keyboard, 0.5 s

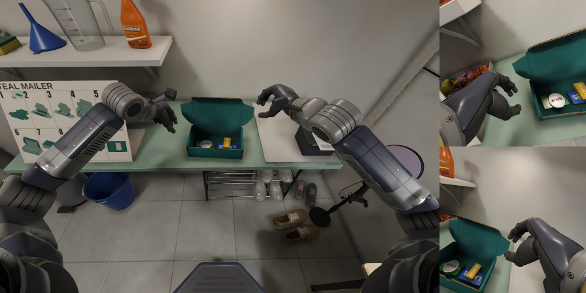R 134 331 450, -41 80 44, 7 -45 89, 26, tips 15 26 124, 24 67 125, 7 68 126, -10 40 66, -22 39 60. L -172 428 474, 28 96 7, 17 2 -99, 27, tips 15 -25 124, 24 -68 126, 6 -67 126, -10 -40 66, -21 -39 60. Base. Head 0 49. Camera 559, 0 75 66, 100 0 0

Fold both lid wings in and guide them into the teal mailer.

R> d22 f30 w53 k15 j11 x1 L> a9 r30 w54 i4 q1 l19 x1
